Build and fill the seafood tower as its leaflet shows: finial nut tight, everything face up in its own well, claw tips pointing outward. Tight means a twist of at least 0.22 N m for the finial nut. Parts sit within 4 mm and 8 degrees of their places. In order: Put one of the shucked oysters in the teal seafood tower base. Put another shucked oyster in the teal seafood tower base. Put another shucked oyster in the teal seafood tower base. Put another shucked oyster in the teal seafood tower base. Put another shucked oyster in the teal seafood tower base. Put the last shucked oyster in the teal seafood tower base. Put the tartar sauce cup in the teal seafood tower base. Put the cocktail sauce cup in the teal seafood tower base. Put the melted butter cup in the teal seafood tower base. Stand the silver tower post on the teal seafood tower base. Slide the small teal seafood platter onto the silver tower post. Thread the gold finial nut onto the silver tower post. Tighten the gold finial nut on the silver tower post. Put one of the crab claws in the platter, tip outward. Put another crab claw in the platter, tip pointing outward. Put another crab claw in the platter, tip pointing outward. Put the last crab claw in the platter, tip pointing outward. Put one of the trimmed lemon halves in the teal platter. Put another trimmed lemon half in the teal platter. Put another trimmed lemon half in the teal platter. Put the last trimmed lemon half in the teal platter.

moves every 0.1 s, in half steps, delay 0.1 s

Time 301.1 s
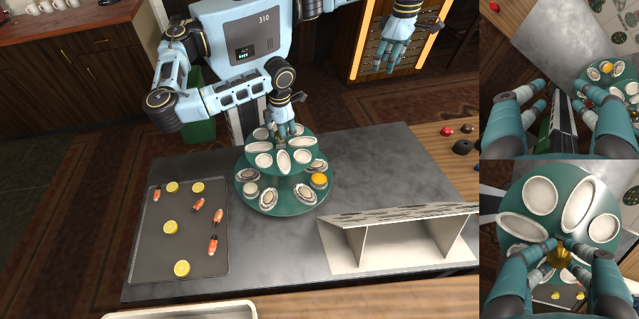C550 R513641386501600498544498410006t520490628i519513630m481516630r481484630e438590371 L593606415498600502435501424040t518529631i519472632m481472631r481529631e616573484

R497504500500532500500
R496502502501552498500
R496502502501564498500
R497502500500566500500
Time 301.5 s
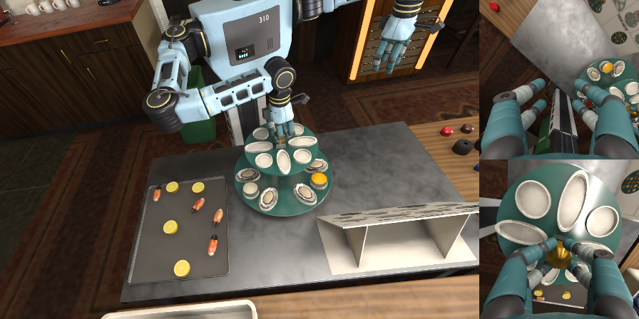C550 R512641386500600498525498403006t520490628i519513630m481516630r481484630e438591371 L593606415498600503435501424040t518529631i519472632m481472631r481529631e616573484

R497502500500556500500
R496502502500536500500
hold
hold
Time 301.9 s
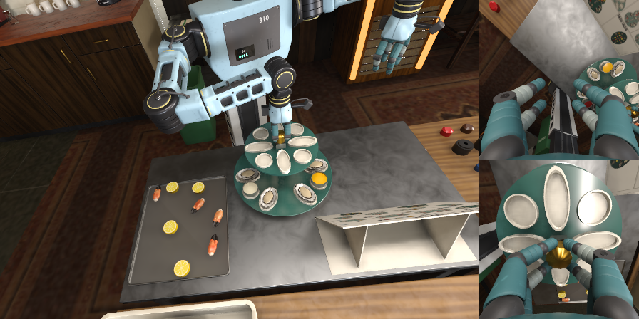C550 R512641385500600498496498400006t520490628i519513630m481516630r481484630e438591371 L593606415498600503435501424040t518529631i519472632m481472631r481529631e616573484

hold
hold
R496504502500516500500e498496499
R496504502500532500500
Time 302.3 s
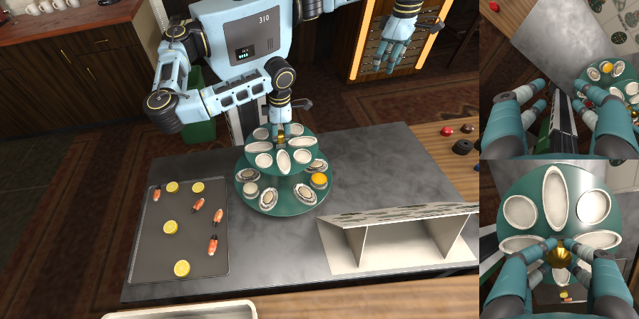C550 R512641385500600498494498400006t520490628i519513630m481516630r481484630e438591371 L593606415498600503435501424040t518529631i519472632m481472631r481529631e616573484

R496504502500552500500
R497504500500564500500
R496504502500564500500
R496504502498556499500
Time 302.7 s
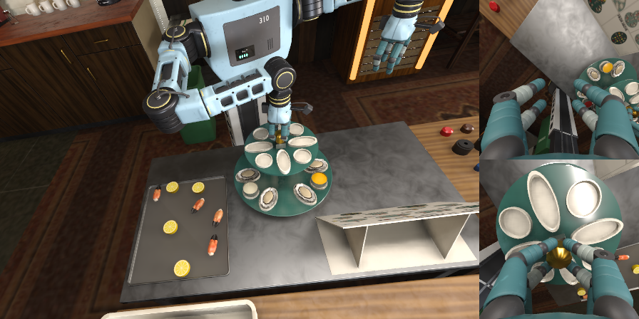C550 R511641386499600498465498406006t520490628i519513630m481516630r481484630e438591371 L593606415498600503435501424040t518529631i519472632m481472631r481529631e616573484

R498504503498536499500
hold
R498504503501506498500
hold
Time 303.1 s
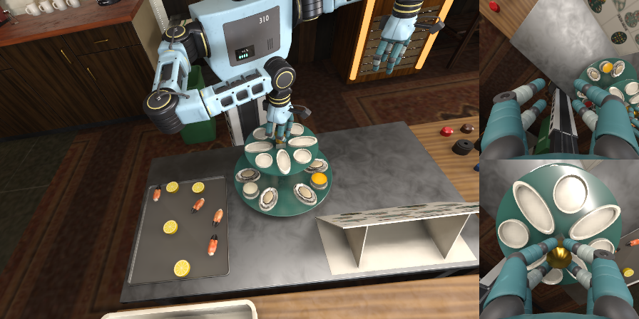C550 R511641386499600498447498415006t520490628i519513630m481516630r481485630e438591371 L593606415498600503435501424040t518529631i519472632m481472631r481529631e616573484

hold
R496504502500516500500
R496504502500532500500
R498504503500552500500
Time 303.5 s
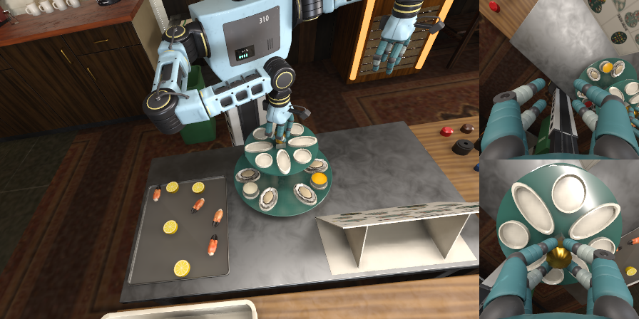C550 R511641386499600499443498418006t520490628i519513630m481516630r481485630e437592371 L593606415498600503435501424040t518529631i519472632m481472631r481529631e616573484

R499504502500564500500
R499504502500564500500
R498504503500556500500
R498504503500536500500
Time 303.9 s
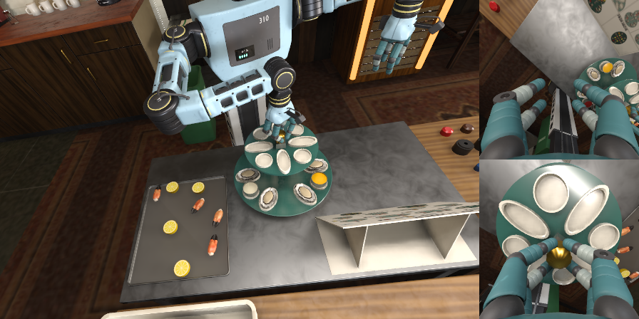C550 R511641386499600499419498442006t520490628i519513630m481516630r481485630e438592371 L593606415498600503435501424040t518529631i519472632m481472631r481529631e616573484

hold
hold
hold
hold
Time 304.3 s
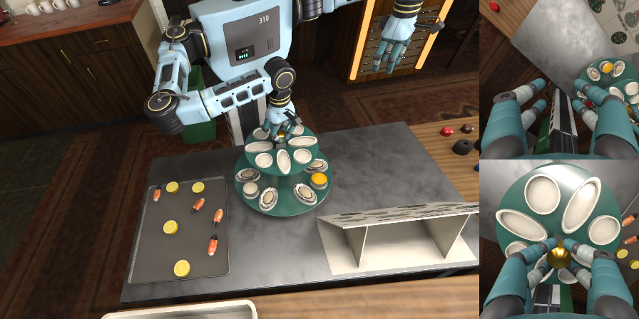C550 R511641386498600499412498452006t520490628i519513630m481516630r481485630e438593371 L593606415498600503435501424040t518529631i519472632m481472631r481529631e616573484

R498504503500520500500
R498504503500538500500
R498504503498554499500
R498504503498554499500
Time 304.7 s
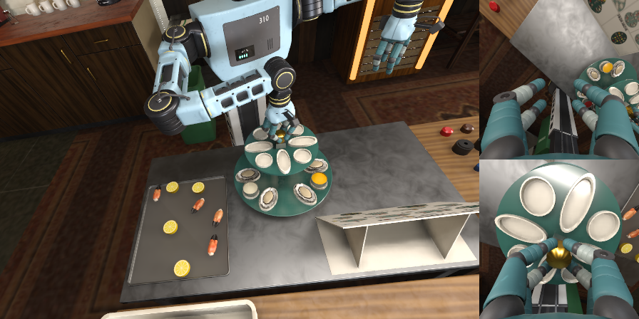C550 R511641387498600499407498464006t520491628i519513630m481516630r481485630e438593371 L593606415498600503435501424040t518529631i519472632m481472631r481529631e616573484

R498504503500540500500
hold
R499504502500508500500
hold
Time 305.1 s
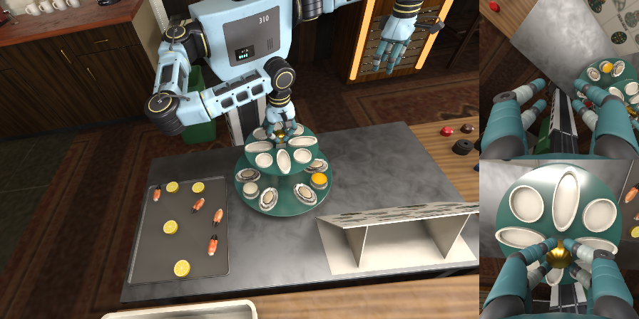C550 R511641387498600500401498484006t520491628i519513630m481516630r481485630e438593371 L593606415498600503435501424040t518529631i519472632m481472631r481529631e616573484

hold
hold
R496504502500518500500
R496504502500538500500
R496504502500554500500
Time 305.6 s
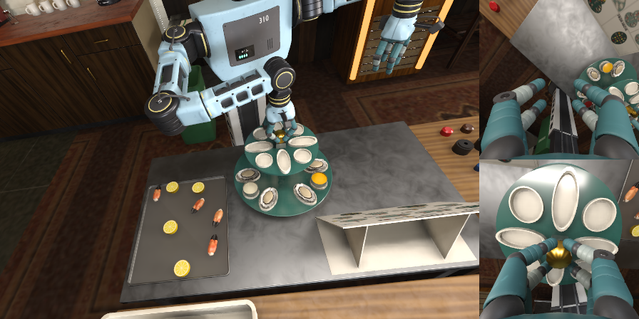C550 R511641387498600499401498487006t520490628i519513630m481516630r481485630e438594371 L593606415498600503435501424040t518529631i519472632m481472631r481529631e616573484

R497504500500556500500
R499504502500540500500
hold
hold
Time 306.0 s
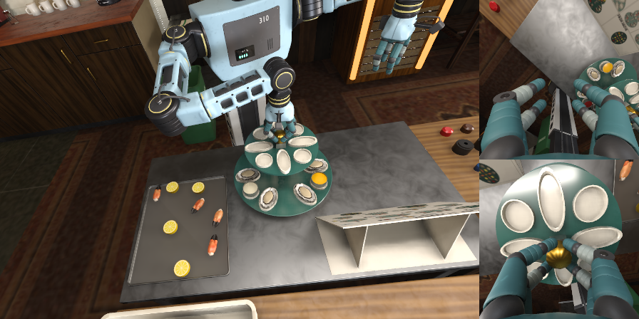C550 R511641387498600500401498516006t520491628i519513630m481516630r481485630e438594371 L593606415498600503435501424040t518529631i519472632m481472631r481529631e616573484

hold
hold
R498504503500520500500
R498504503500538500500
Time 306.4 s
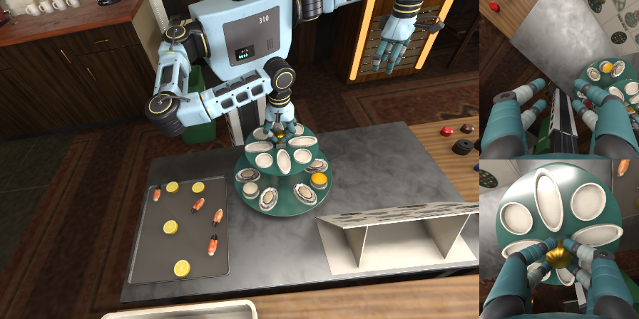C550 R511641387498600500402498519006t520491628i519513630m481516630r481485630e438594371 L593606415498600503435501424040t518529631i519472632m481472631r481529631e616573484

R499504502500554500500
R499504502500554500500
R499504502500540500500
hold
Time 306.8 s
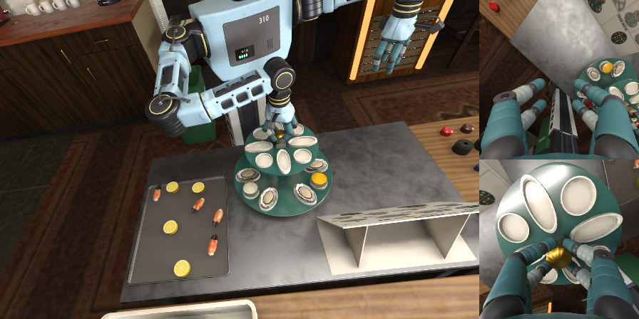C550 R511641388498600501410498543006t520491628i519513630m481516630r481485630e438595371 L593606415498600503435501424040t518529631i519472632m481472631r481529631e616573484

hold
hold
hold
R498504503500520500500
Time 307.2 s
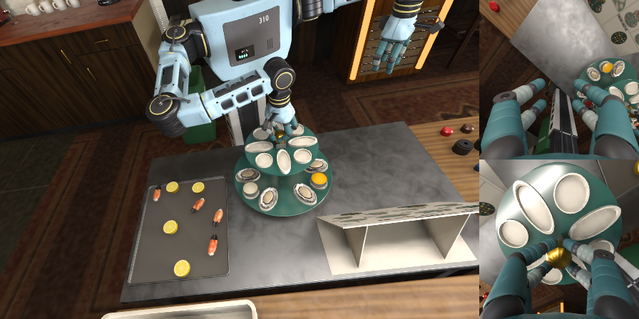C550 R511641388498600501414498552006t520491628i519513630m481516630r481485630e438595371 L593606415498600503435501424040t518529631i519472632m481472631r481529631e616573484

R498504503498538499500
R498504503500554500500
R499502502500554500500
R499502502500540500500
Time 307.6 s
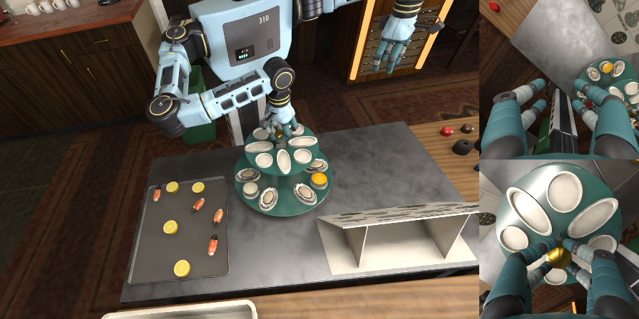C550 R511641388499600501424498565006t520490628i519513630m481516630r481485630e438596371 L593606415498600503435501424040t518529631i519472632m481472631r481529631e616573484

hold
hold
hold
hold
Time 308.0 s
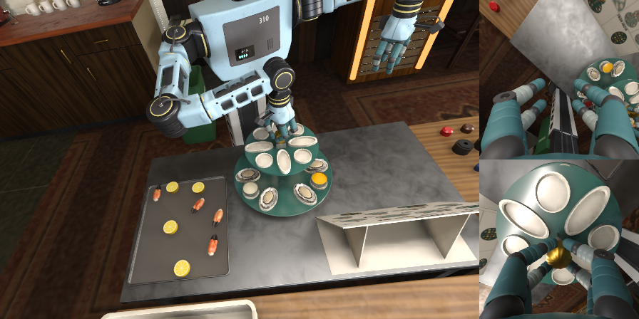C550 R511641388499600501437498578006t520490628i519513630m481516630r481485630e438596372 L593606415498600503435501424040t518529631i519472632m481472631r481529631e616573484

R499504502500520500500
R499504502500540500500
R499504502500554500500
R499502502500554500500
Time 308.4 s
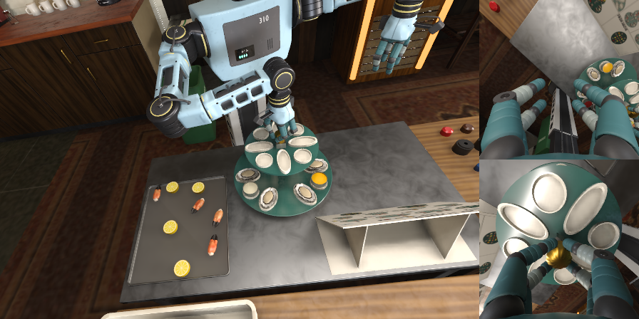C550 R511641388499600502445498583006t520491628i519513630m481516630r481485630e438597372 L593606415498600503435501424040t518529631i519472632m481472631r481529631e616573484

R499502502500540500500
hold
hold
hold
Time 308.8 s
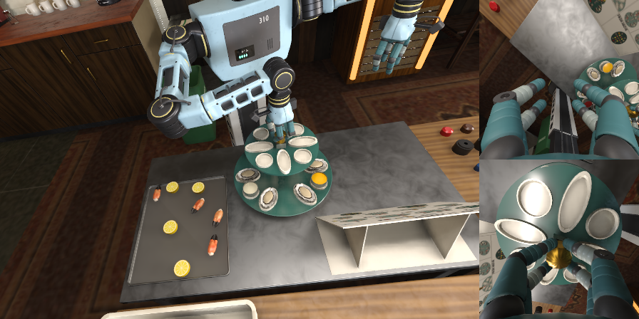C550 R512641388499600502467498594006t520491628i519513630m481516630r481485630e438597372 L593606415498600503435501424040t518529631i519472632m481472631r481529631e616573484

hold
R499502502500520500500
R499502502500538500500
R499502502500552500500
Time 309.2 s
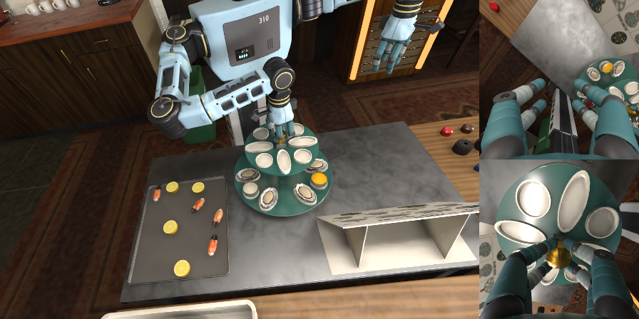C550 R512641388499600502470498595006t520491628i519513630m481516630r481485630e438597372 L593606415498600503435501424040t518529631i519472632m481472631r481529631e616573484

R499502502500554500500
R499502502500540500500
hold
hold
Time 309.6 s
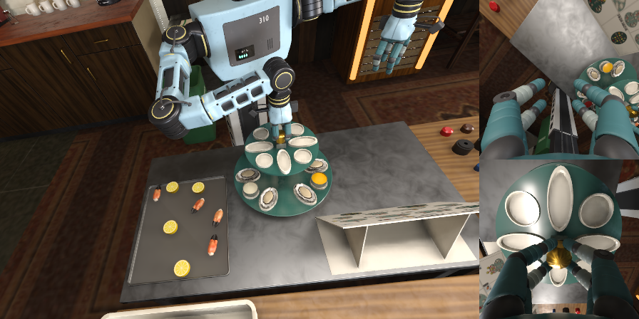C550 R512641388500600502498498600006t520491628i519513630m481516630r481485630e438598372 L593606415498600503435501424040t518529631i519472632m481472631r481529631e616573484

hold
hold
R499502502500520500500
R499502502500540500500
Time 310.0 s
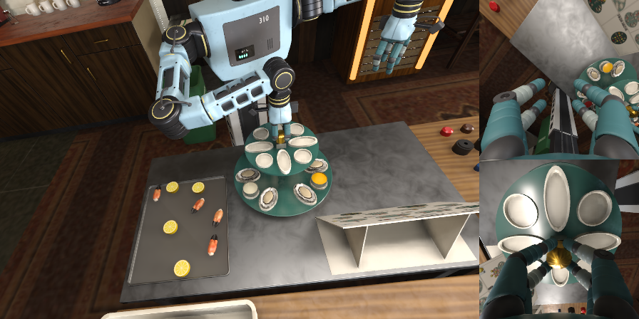C550 R512641388500600502502498600006t520491628i519513630m481516630r481485630e438598372 L593606415498600503435501424040t518529631i519472632m481472631r481529631e616573484

R499502502500554500500
R499502502500554500500
R499502502500540500500
hold
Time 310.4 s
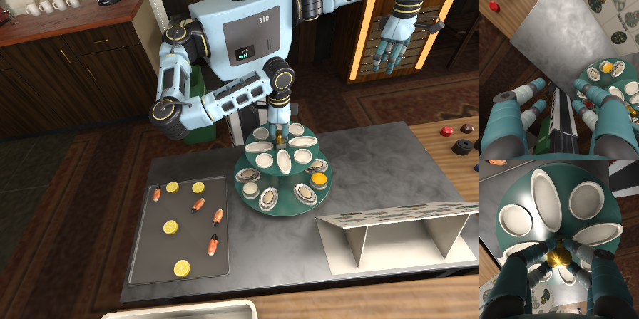C550 R513641388500600502527498596006t520491628i519513630m481516630r481485630e438599372 L593606415498600503435501424040t518529631i519472632m481472631r481529631e616573484

hold
hold
hold
R499502502500520500500
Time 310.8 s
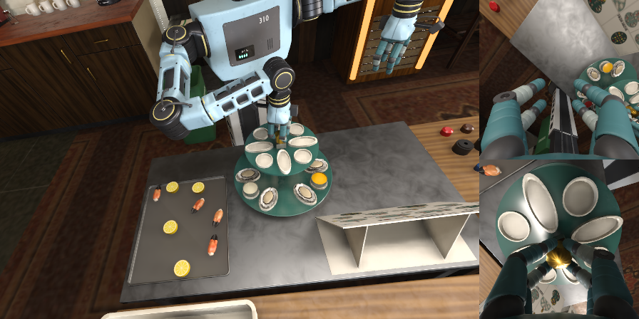C550 R513641388501600502536498593006t520491628i519513630m481516630r481485630e438600372 L593606415498600503435501424040t518529631i519472632m481472631r481529631e616573484

R499502502500538500500
R499502502500552500500
R499502502500554500500
R499502502500540500500
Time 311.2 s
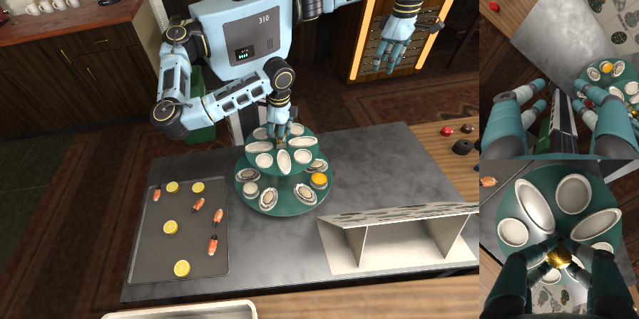C550 R513641388501600502551498586006t520491628i519513630m481516630r481485630e438600373 L593606415498600503435501424040t518529631i519472632m481472631r481529631e616573484

hold
hold
hold
hold
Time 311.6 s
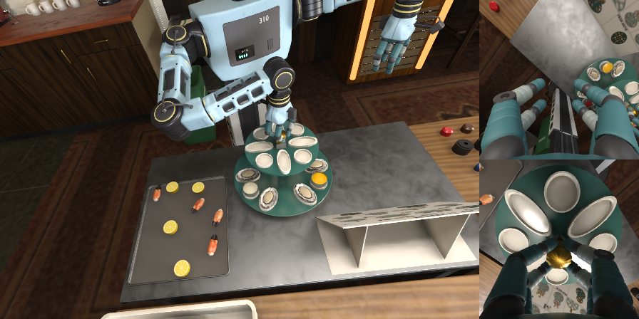C550 R513641388501600501566498576006t520491628i519513630m481516630r481485630e438601373 L593606415498600503435501424040t518529631i519472632m481472631r481529631e616573484

R497502500500516500500
R497502500500530500500
R497502500500540500500
R497502500500540500500
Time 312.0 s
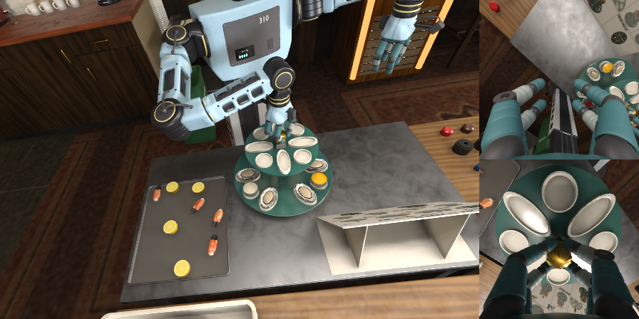C550 R513641388501600501571498570006t520491628i519513630m481516630r481485630e438601373 L593606415498600503435501424040t518529631i519472632m481472631r481529631e616573484

R499502502500530500500
hold
hold
hold
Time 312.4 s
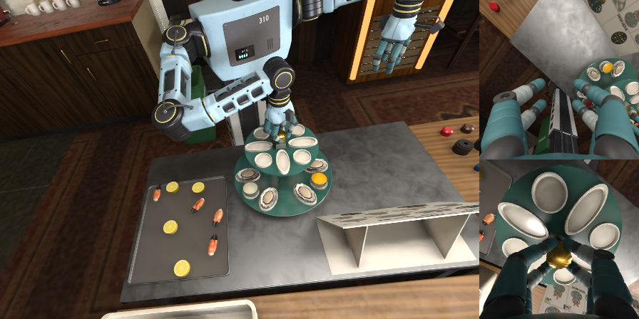C550 R513642388501600501583498556006t520491628i519513630m481516630r481485630e438602373 L593606415498600503435501424040t518529631i519472632m481472631r481529631e616573484

hold
R497500500t499515492i500472483r500531482
R497498500500496500500t499507496i500481490m500479490r500522489
R497496500500478500500t499492501i500501499m500498498r500502498
R497496500500456500500t499481503i500515502m500513501r500487501
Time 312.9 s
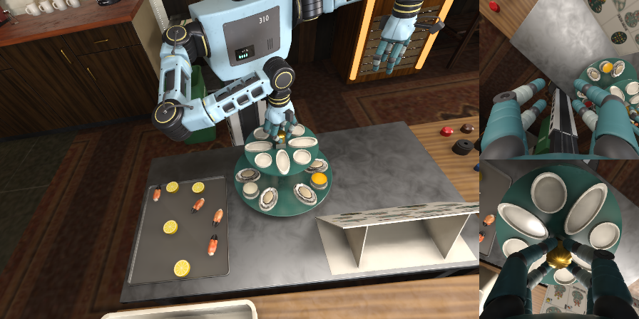C550 R513641388501600501583498556006t521490628i519513630m481516630r481484630e438602373 L593606415498600503435501424040t518529631i519472632m481472631r481529631e616573484

R497496500500426500500t499479503i500518501m500516501r500486500
R497498500500404500500t499481502i500519501m500517501r500485500
R498500503500386500500t499493500i500510500m500508500r500492500
R498500503500376500500t499500500i500503500m500502500r500498500
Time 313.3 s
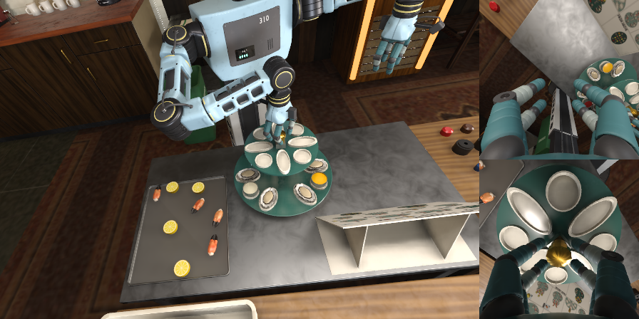C550 R513641388501600501558498582042t520470631i519528631m481528631r481472631e438600373 L593606415498600503435501424040t518529631i519472632m481472631r481529631e616573484

R499498502500368500500i500499500
R497498500500366500500
R497500500500366500500
R497498500500366500500
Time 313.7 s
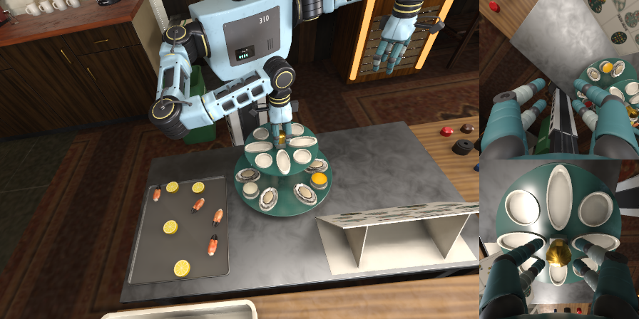C550 R512641388499600502487498599045t519470631i519531631m481531631r481469631e438598372 L593606415498600503435501424040t518529631i519472632m481472631r481529631e616573484

R497498500500366500500
R497500500500364500500
R497500500500364500500
R498500503500366500500
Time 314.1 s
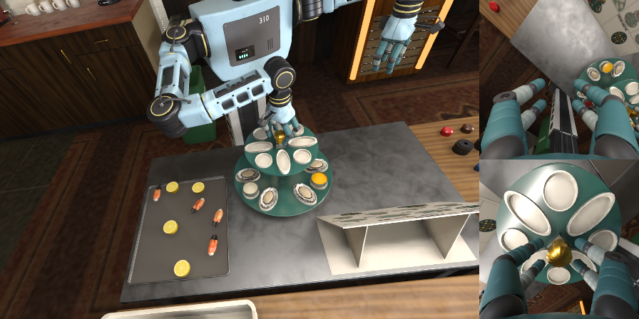C550 R511641388498600501421498561045t519470631i519531631m481530631r481470631e438596371 L593606415498600503435501424040t518529631i519472632m481472631r481529631e616573484

R498500503500372500500
R498498503501382498500
R497498500501398498500
R496498499501418498500
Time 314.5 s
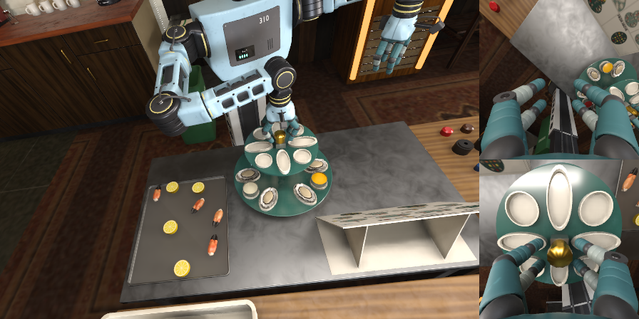C550 R511641387498600500400498491045t519470631i519531631m481530631r481470631e438594371 L593606415498600503435501424040t518529631i519472632m481472631r481529631e616573484

R496500499498448499500
hold
hold
R498500503500498500500t500505500i500495500m500495500r500505500
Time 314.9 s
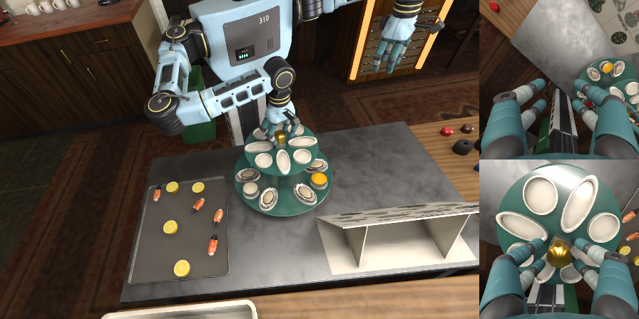C550 R511641386499600499410498456045t519470631i519531631m481530631r481470631e438593371 L593606415498600503435501424040t518529631i519472632m481472631r481529631e616573484

hold
Rt500505500i500495500
R497498500t500505500i500495500m500496500r500505500
Rt500505500i500495500m500496500r500505500
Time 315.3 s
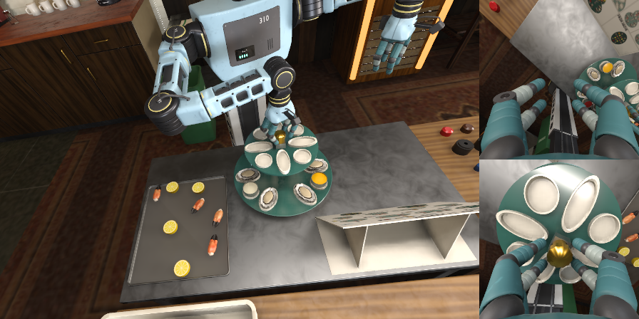C550 R511641387498600499411498455036t519474631i519527631m481526631r481474631e438593371 L593606415498600503435501424040t518529631i519472632m481472631r481529631e616573484

Rt500505500i500495500m500496500
Rt500505500i500495500m500496500r500504500
Rt500505500i500495500m500496500r500504500
Rt500505500i500495500m500496500r500504500
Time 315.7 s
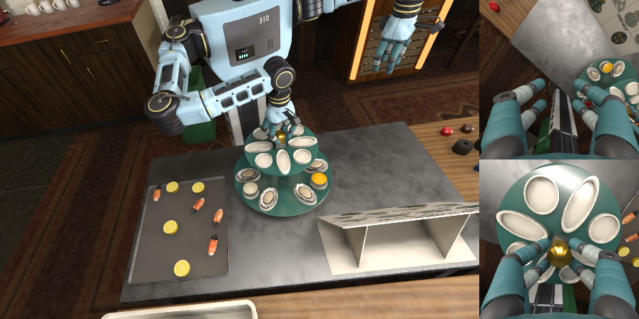C550 R511641386498600499411498455025t519480631i519521631m481522631r481478631e438593371 L593606415498600503435501424040t518529631i519472632m481472631r481529631e616573484

Rt500505500i500495500m500496500r500504500
Rt500501500i500499500m500496500r500504500
Rt500501500i500499500m500499500r500500501
Rt500511495i500483493m500484494r500516494
Rt500520490i500471485m500472486r500528486
